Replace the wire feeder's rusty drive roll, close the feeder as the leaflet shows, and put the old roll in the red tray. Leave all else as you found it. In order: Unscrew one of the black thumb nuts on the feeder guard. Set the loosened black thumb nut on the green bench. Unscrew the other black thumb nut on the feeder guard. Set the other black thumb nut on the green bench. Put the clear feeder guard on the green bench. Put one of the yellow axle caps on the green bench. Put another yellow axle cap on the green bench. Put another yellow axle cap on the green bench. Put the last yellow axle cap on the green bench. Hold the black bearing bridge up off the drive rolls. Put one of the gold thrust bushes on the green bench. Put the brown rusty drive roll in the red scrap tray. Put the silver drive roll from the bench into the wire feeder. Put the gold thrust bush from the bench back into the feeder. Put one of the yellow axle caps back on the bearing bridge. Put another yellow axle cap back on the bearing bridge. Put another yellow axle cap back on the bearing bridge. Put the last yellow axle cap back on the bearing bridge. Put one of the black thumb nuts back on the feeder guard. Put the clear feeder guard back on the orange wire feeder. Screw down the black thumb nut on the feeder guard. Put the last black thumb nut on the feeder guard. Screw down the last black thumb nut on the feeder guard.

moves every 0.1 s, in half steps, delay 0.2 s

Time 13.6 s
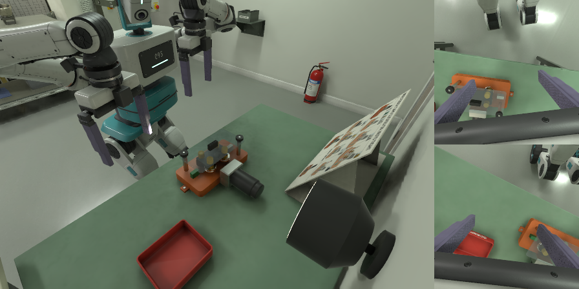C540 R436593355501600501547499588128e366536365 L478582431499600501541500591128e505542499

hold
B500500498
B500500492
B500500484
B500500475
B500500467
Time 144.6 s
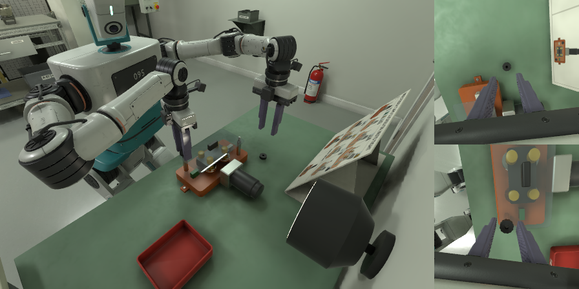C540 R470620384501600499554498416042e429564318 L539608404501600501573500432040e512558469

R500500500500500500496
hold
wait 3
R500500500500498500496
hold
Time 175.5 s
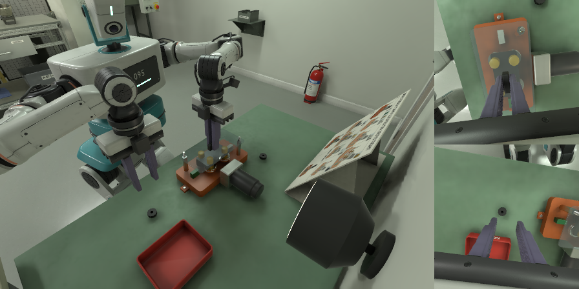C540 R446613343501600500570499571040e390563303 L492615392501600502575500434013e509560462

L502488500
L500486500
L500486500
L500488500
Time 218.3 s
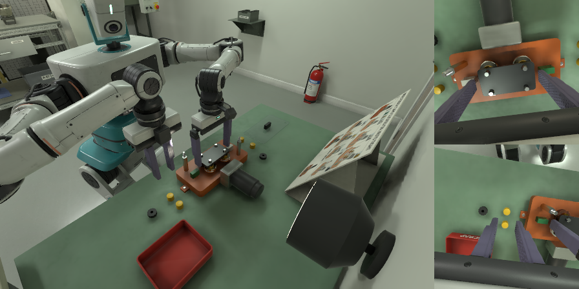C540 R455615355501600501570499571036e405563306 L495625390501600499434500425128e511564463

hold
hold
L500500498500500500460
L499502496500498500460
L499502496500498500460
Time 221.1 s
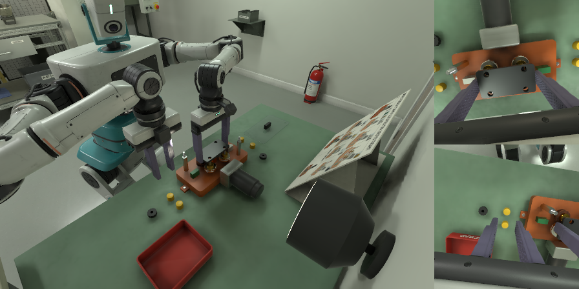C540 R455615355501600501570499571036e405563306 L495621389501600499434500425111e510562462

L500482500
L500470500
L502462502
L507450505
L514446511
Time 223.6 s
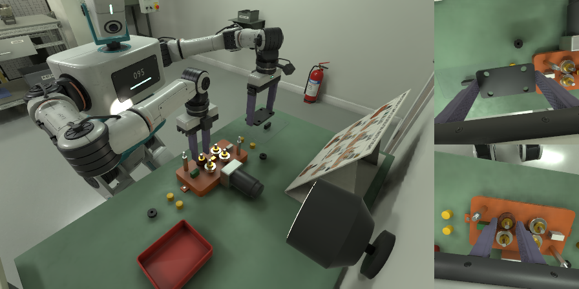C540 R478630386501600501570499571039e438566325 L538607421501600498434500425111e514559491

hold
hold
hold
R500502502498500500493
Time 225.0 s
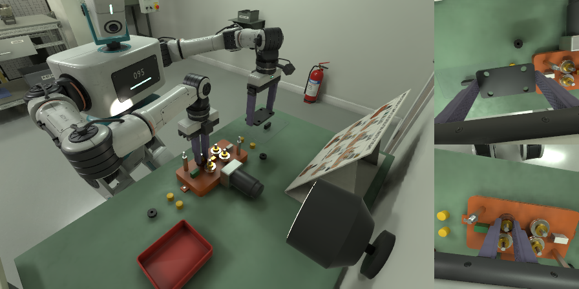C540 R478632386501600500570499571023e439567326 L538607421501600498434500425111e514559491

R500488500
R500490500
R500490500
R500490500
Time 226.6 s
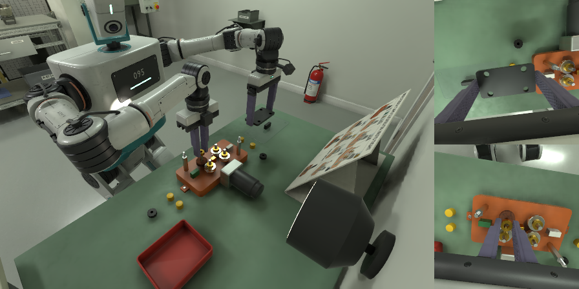C540 R478625386501600500570499571023e439563326 L538607421501600498434500425111e514559491

R500488502
R495482505
R487482509
R473490518
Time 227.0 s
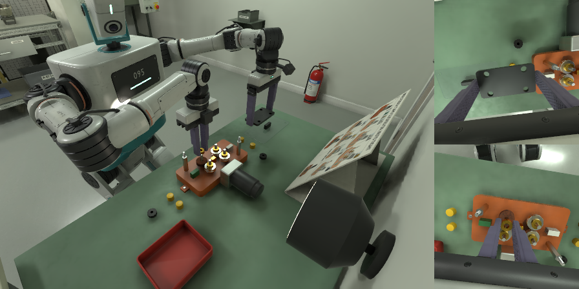C540 R478622386501600500570499571023e439562327 L538607421501600498434500425111e514559491

R463502528
R456510535
R452516536
R457536531e505508503
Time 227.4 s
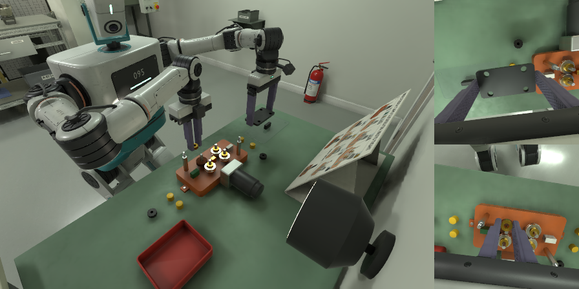C540 R470622392501600499570499571023e439561327 L538607421501600498434500425111e514559491

R466556525
R480562514
R493560504
R498552500
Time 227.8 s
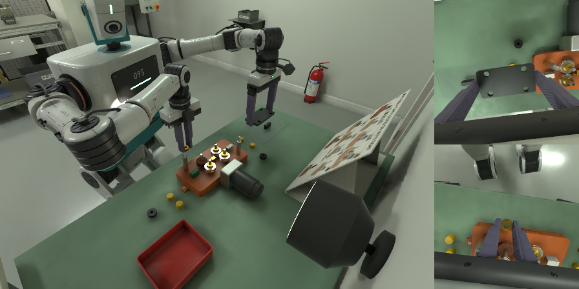C540 R463633397501600499570500571023e441565328 L538607421501600498434500425111e514559491

R500540500
R500530500
R500524500
R502514500
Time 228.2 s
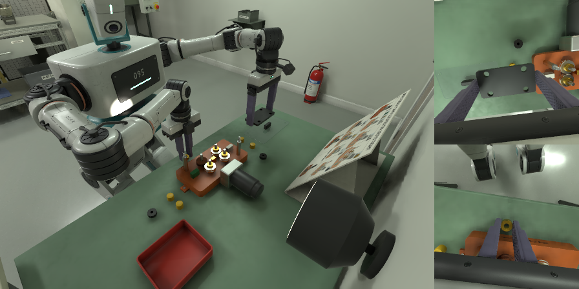C540 R463642397501600500570500571023e441571328 L538607421501600498434500425111e514559491

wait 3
R500500500
R498502500
hold
R500502500
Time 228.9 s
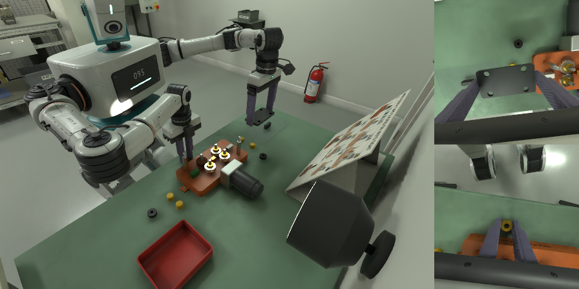C540 R463644397501600500570499571023e441572328 L538607421501600498434500425111e514559491

hold
R500502500
hold
R498502502
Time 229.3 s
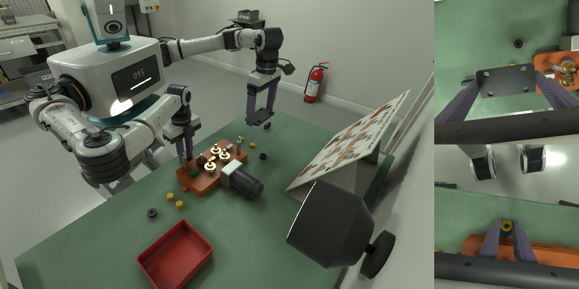C540 R463645397501600500570499571023e441572328 L538607421501600498434500425111e514559491

R498504502
R500500500
hold
hold
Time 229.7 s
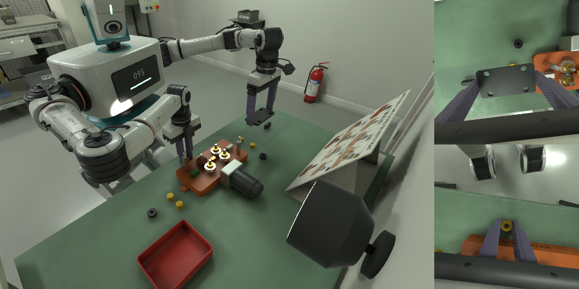C540 R463645397501600500570499571023e441572328 L538607421501600498434500425111e514559491

hold
hold
hold
R500500500500500500529
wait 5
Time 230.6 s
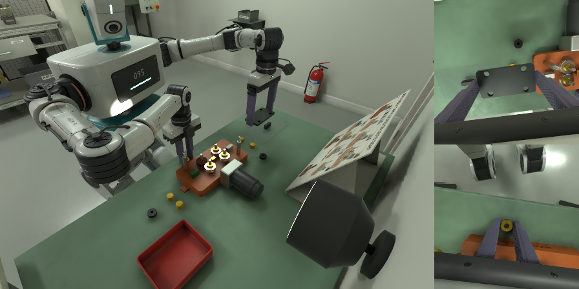C540 R463645397501600500570499571049e441572328 L538607421501600498434500425111e514559491

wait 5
R500494500
R500488500
R500478500
R500468500
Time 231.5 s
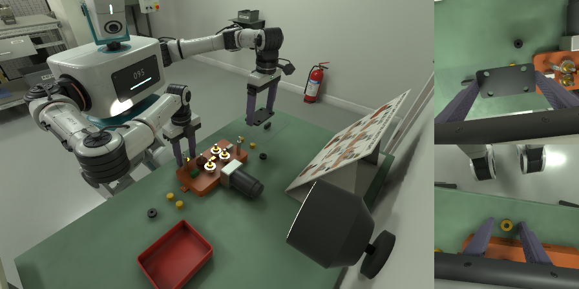C540 R463644397501600500570499571052e441572328 L538607421501600498434500425111e514559491

R500458500
R500448498
R502438498
R504430497
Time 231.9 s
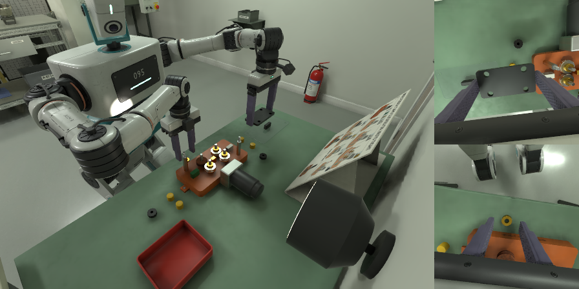C540 R463634397501600500570499571052e441567328 L538607421501600498434500425111e514559491

R521438484
R546458464500500500500
R557480456
R557498458
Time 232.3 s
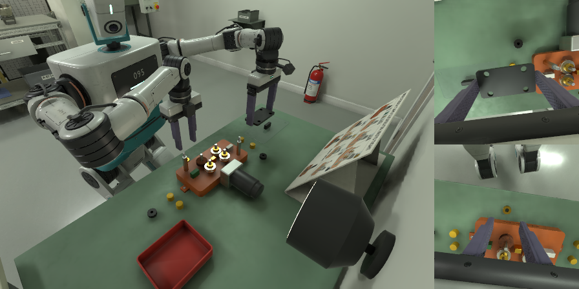C540 R468622393501600500570499571052e439561327 L538607421501600498434500425111e514559491

R543520469
R523538483
R509542494
R504534499
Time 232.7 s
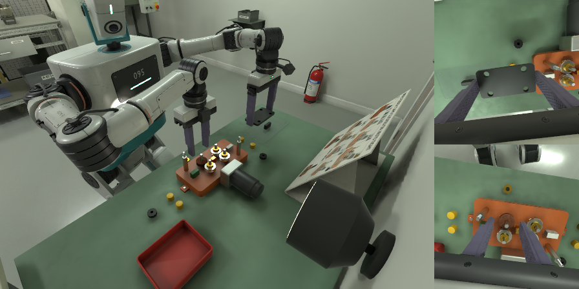C540 R477625386501600500570499571052e439564326 L538607421501600498434500425111e514559491

R500524500
R500514500
R500506500
hold
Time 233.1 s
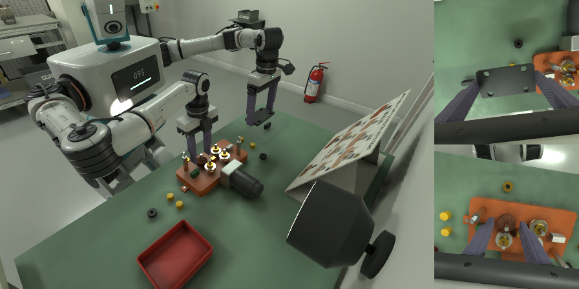C540 R478631386501600500570499571052e439567326 L538607421501600498434500425111e514559491

hold
R500502500
R500506500
R500512500
R498516502
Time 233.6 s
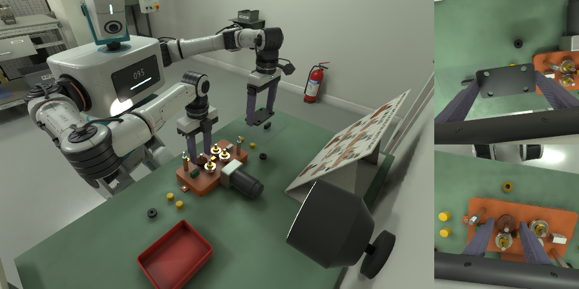C540 R478632386501600500570499571052e439567326 L538607421501600498434500425111e514559491

R498516502
R500514500
R502510500
R500506500
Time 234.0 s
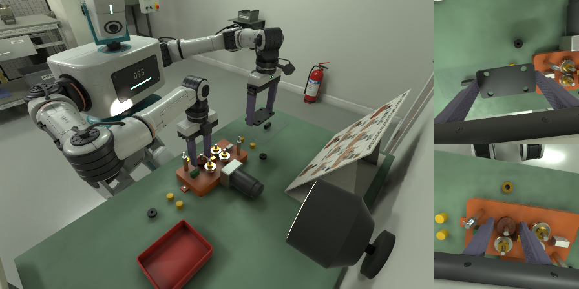C540 R478635386501600500570499571052e439569326 L538607421501600498434500425111e514559491

R500504500
hold
hold
hold
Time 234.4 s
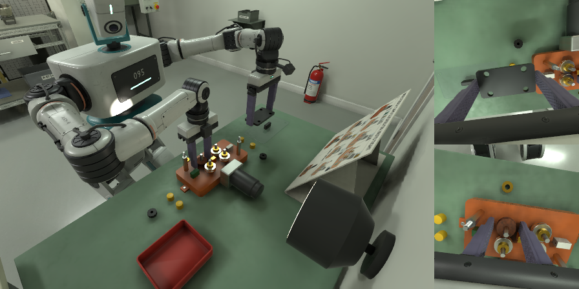C540 R478636386501600500570499571052e439570326 L538607421501600498434500425111e514559491

R500500500500500500460
R500500500500500500460
R500500500500500500460
R500500500500500500460
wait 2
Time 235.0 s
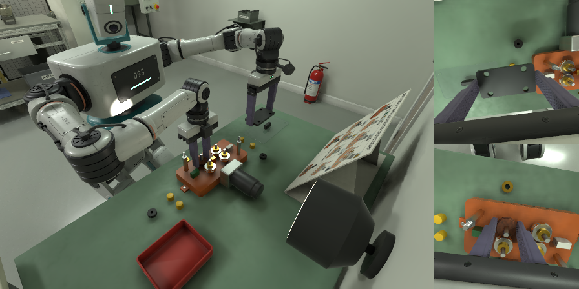C540 R478636386501600500570499571039e439570326 L538607421501600498434500425111e514559491

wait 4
R500496500
R498492500
R498488500
R500488500
R500488500
R500486500
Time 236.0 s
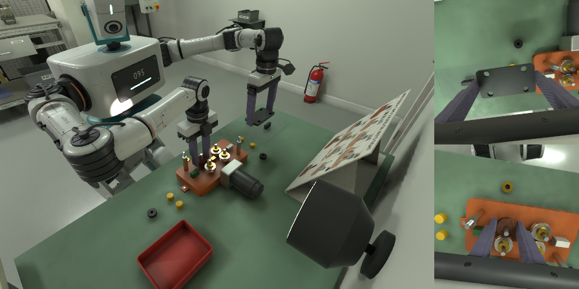C540 R478634386501600500570499571039e439569326 L538607421501600498434500425111e514559491

R500486500
R500488500
R502488500
R502488500
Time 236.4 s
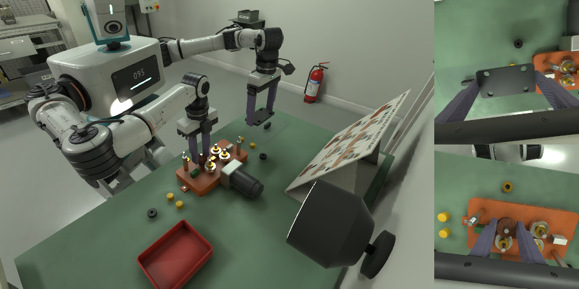C540 R478631386501600500570499571039e439567326 L538607421501600498434500425111e514559491

R500488500
R498488500
R498488500
R500490502
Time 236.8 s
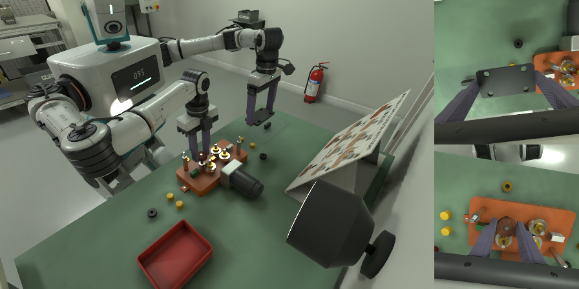C540 R478629386501600500570499571039e439566326 L538607421501600498434500425111e514559491

R500490502
R500488500
R500486500
R500486500
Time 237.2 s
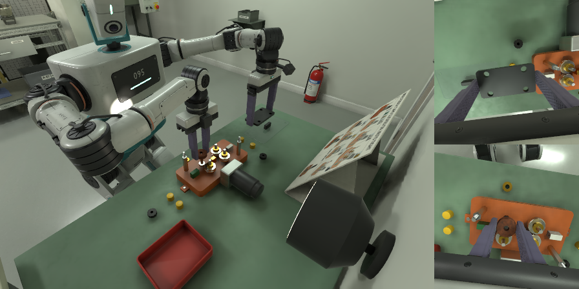C540 R478627386501600500570499571039e439565326 L538607421501600498434500425111e514559491

R498490500
hold
hold
hold
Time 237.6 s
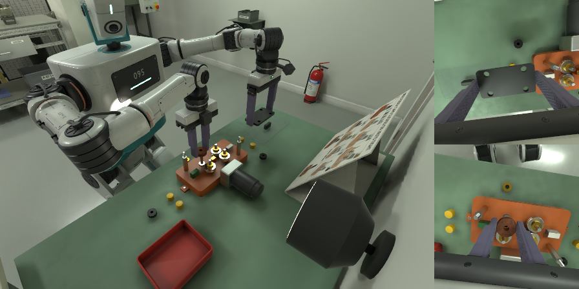C540 R478625386501600500570499571039e439564326 L538607421501600498434500425111e514559491

R500494500
R500484500
R502472500e498478502
R502462500
R497452496
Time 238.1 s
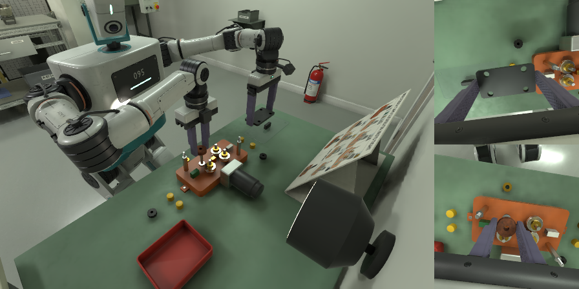C540 R478621386501600500570499571039e439562327 L538607421501600498434500425111e514559491

R495448487
R493464456
R490484427
R487498411
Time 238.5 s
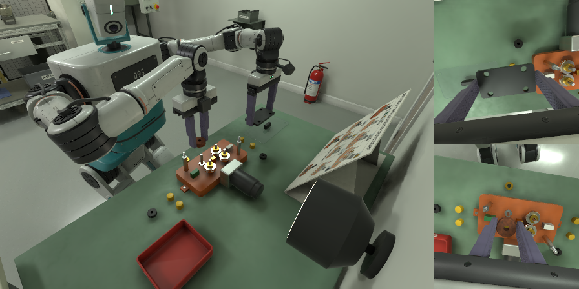C540 R477612382501600500570499571039e436557325 L538607421501600498434499425111e514559491

R488504407e436490455
R490506406e437488461
R490502410e444504466
R488504409e447512470
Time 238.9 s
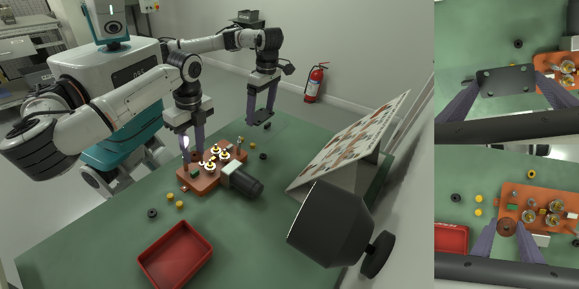C540 R475612362501600500570499571039e422557315 L538607421501600498434500425111e514559491

R486504409e448510474
R486504407e449508477
R486506407
R486504407
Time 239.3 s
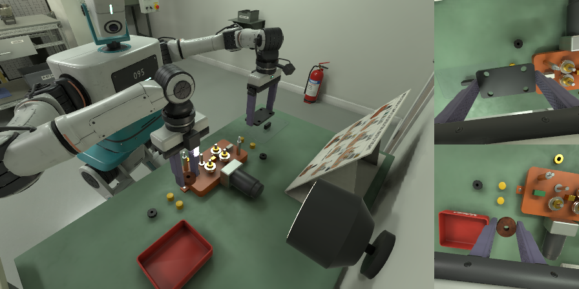C540 R472613341501600500570499571039e410559308 L538607421501600498434500425111e514559491

R485504405
R483510405
R485522413
R488546431
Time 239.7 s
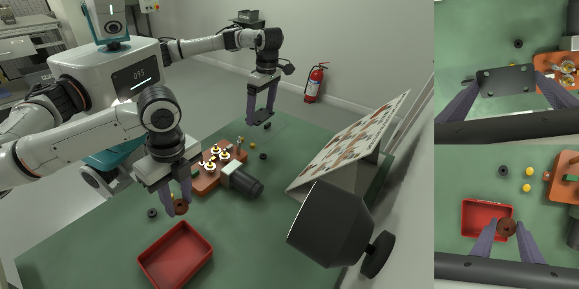C540 R468615320501600501570499571039e401562305 L538607421501600498434500425111e514559491

R490568451
R493576475
R496572493
R500562500
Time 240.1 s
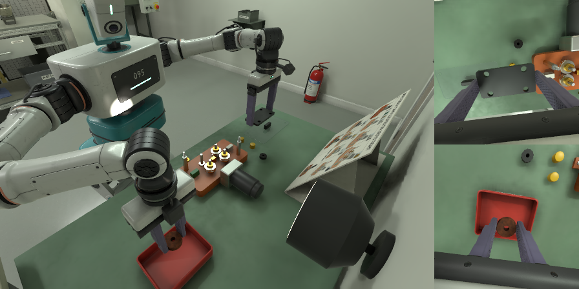C540 R466628308501600500570499571039e396568304 L538607421501600498434500425111e514559491

R502552502
R502538502
R500526502e498504498
R500516500e500500500
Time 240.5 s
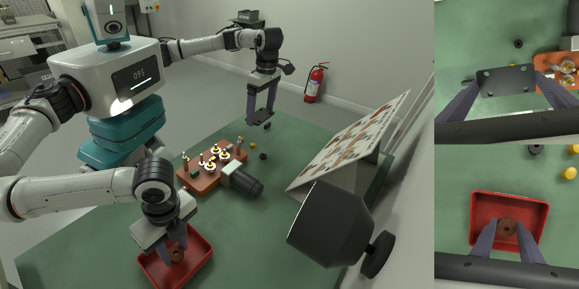C540 R466640308501600500570499571039e396572304 L538607421501600498434500425111e514559491

Re500500500
R500502500
hold
hold
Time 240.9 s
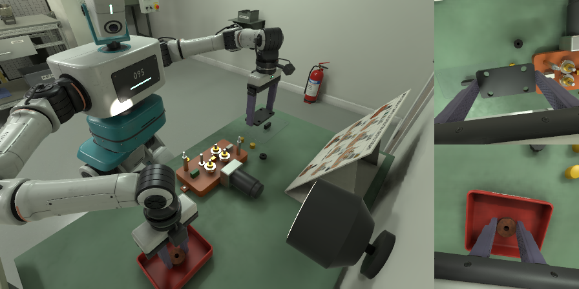C540 R466643308501600500570499571039e396572304 L538607421501600498434500425111e514559491

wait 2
R500500500
R500502500
hold
R500502500
R498502500
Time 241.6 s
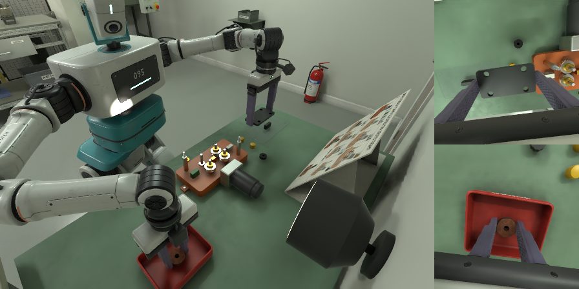C540 R466643309501600500570499571039e396573304 L538607421501600498434500425111e514559491

R498502500
R500502498
R500502498
R500502500
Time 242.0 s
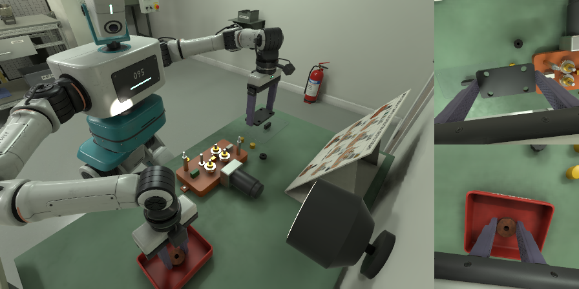C540 R466644308501600500570499571039e396573304 L538607421501600498434500425111e514559491

R500502500
R500504500
R500500500
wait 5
R500500500500500500523
hold
hold
hold
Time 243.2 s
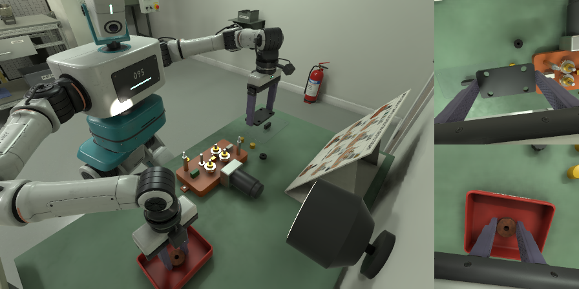C540 R466644308501600500570499571039e396573304 L538607421501600498434500425111e514559491

hold
hold
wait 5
R500494500
R500486500
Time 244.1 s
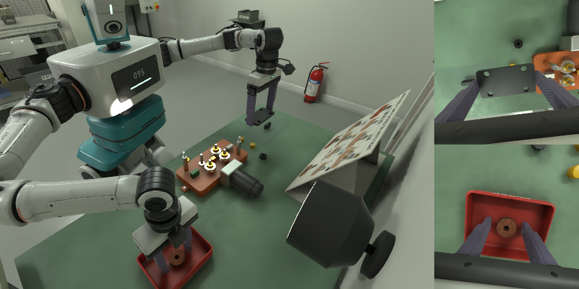C540 R466644308501600500570499571062e396573304 L538607421501600498434500425111e514559491

R500474500
R500462500
R502450502
R504440497
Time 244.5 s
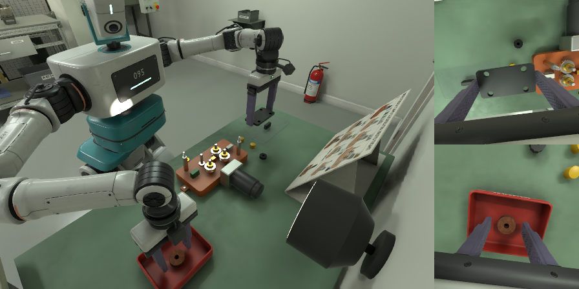C540 R466639308501600500570499571062e396571304 L538607421501600498434500425111e514559491

R515444475495502497500
R531456449490506492500
R541476427487508488500
R547492415487508486500
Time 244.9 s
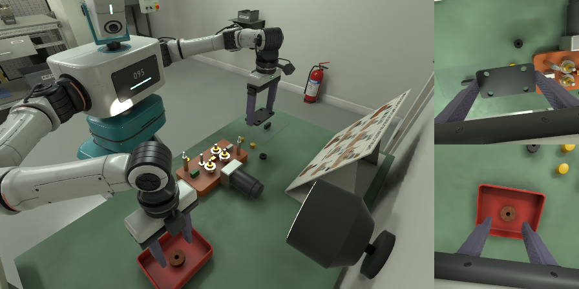C540 R470627303504600496572499570062e398568304 L538607421501600498434500425111e514559491

R548502411485508487500
R547504409483510487500
R545504410483510487500
R544504412485508487500
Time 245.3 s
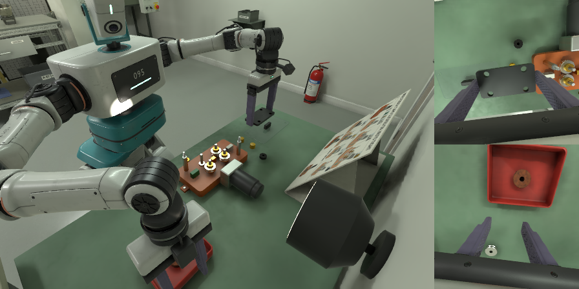C540 R481626283513598486576499565062e403568305 L538607421501600498434500425111e514559491

R545508418485508487500
R545514426485508487500
R537526442490504492500
R530536457
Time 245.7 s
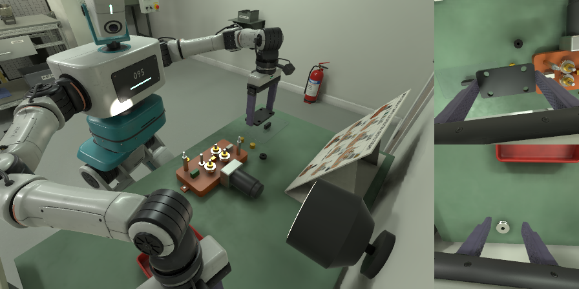C540 R491628265521595475580498560062e410569307 L538607421501600498434500425111e514559491

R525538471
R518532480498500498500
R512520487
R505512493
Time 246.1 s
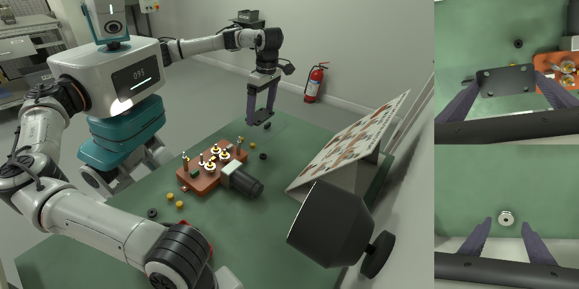C540 R496636258522594474580498560062e419572311 L538607421501600498434500425111e514559491

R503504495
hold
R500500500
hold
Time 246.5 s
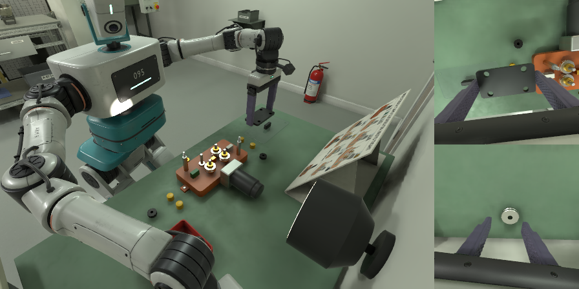C540 R497637257522594473580498560062e420573312 L538607421501600498434500425111e514559491

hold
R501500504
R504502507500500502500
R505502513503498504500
